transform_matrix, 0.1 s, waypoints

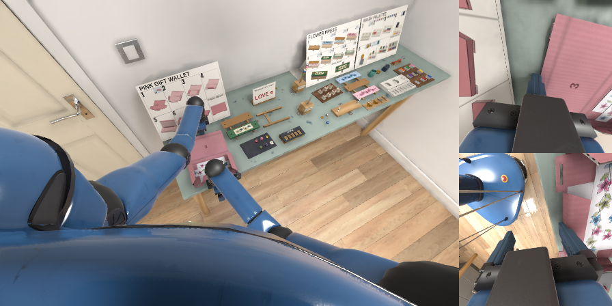R 340 123 15, -2 -1 -100, 86 52 -2, 92. L 631 296 21, 3 2 -100, -85 -52 -3, 0. Base. Head 13 61. Camera 94 15 844, 47 11 -87, 22 -97 0
right matrix: -0.517 0.856 -0.017 0.340 0.856 0.516 -0.015 0.123 -0.004 -0.022 -1.000 0.015; gripper: 0.092
left matrix: 0.518 -0.855 0.030 0.631 -0.855 -0.518 0.018 0.296 0.000 -0.035 -0.999 0.021; gripper: 0.000
base: 0.000 0.000 0.000
head: 0.225 1.064

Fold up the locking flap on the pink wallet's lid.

right matrix: -0.525 0.851 -0.011 0.343 0.851 0.524 -0.011 0.124 -0.004 -0.015 -1.000 0.015; gripper: 0.094
left matrix: 0.525 -0.851 0.012 0.624 -0.851 -0.525 0.008 0.293 0.000 -0.014 -1.000 0.039
base: 0.000 0.000 0.001
head: 0.208 1.057
